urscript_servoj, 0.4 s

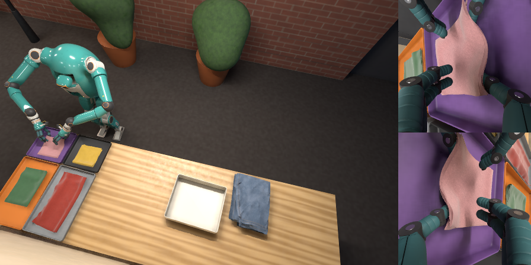R joints 58 45 -62 95 -132 41 -133, 562 -51 845, 52 49 -70, 74 16 66, 38, tips 0 -29 145, 12 27 147, -12 27 147. L joints 59 45 -65 94 -129 38 -135, 562 49 844, 50 -51 -70, -73 18 -66, 39, tips 0 29 146, 12 -27 147, -12 -27 147. Torso joints 486. Base. Camera 1112 1237 2483, -48 -6 -87, -21 98 5
servoj([1.0052, 0.7813, -1.0839, 1.6623, -2.2981, 0.7136, -2.3274]) # right
rq_move(177) # right
set_thumb([0.000, -0.029, 0.145]) # right
set_index([0.012, 0.027, 0.147]) # right
set_middle([-0.012, 0.027, 0.147]) # right
servoj([1.0382, 0.7941, -1.1318, 1.6477, -2.2499, 0.6689, -2.3577]) # left
rq_move(176) # left
set_thumb([0.000, 0.029, 0.146]) # left
set_index([0.012, -0.027, 0.147]) # left
set_middle([-0.012, -0.027, 0.147]) # left
set_torso([0.486])
set_base([0.000, 0.000, 0.0000])

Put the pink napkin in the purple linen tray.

servoj([1.0673, 0.7837, -1.1113, 1.6361, -2.0961, 0.8058, -2.3760]) # right
rq_move(168) # right
set_thumb([0.000, -0.032, 0.145]) # right
set_index([0.012, 0.029, 0.147]) # right
set_middle([-0.012, 0.030, 0.147]) # right
servoj([1.1088, 0.7918, -1.1633, 1.6273, -2.0508, 0.7781, -2.4009]) # left
rq_move(168) # left
set_thumb([0.000, 0.031, 0.146]) # left
set_index([0.012, -0.029, 0.147]) # left
set_middle([-0.012, -0.030, 0.147]) # left
